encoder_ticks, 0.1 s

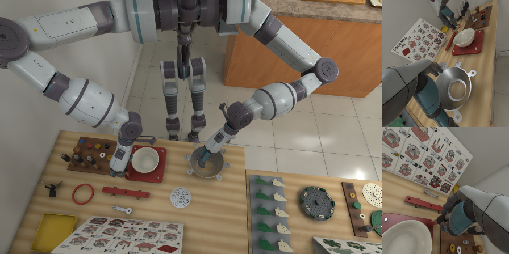R joints -48 129 25 129 46 -72 124, 521 -362 131, -12 -12 -99, 79 -61 -2, 19, tips 20 38 153, 33 78 154, 9 77 153. L joints 70 51 -79 127 51 -59 17, 513 59 127, 5 10 -99, -51 86 6, 119, tips 22 28 143, 30 -144 144, 6 -144 146. Torso joints 544. Base. Camera 910 -154 1113, -49 11 -87, 17 99 3
1502,3512,2334,3518,2566,1228,3453,19,20,38,153,33,78,154,9,77,153,2847,2630,1153,3493,2629,1371,2238,119,22,28,143,30,-144,144,6,-144,146,544,0,0,2048

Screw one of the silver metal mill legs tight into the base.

1442,3561,2428,3436,2812,1100,3665,2,23,51,149,33,73,153,9,74,152,2848,2629,1154,3495,2629,1369,2240,119,21,28,143,30,-144,144,6,-144,146,543,0,0,2048
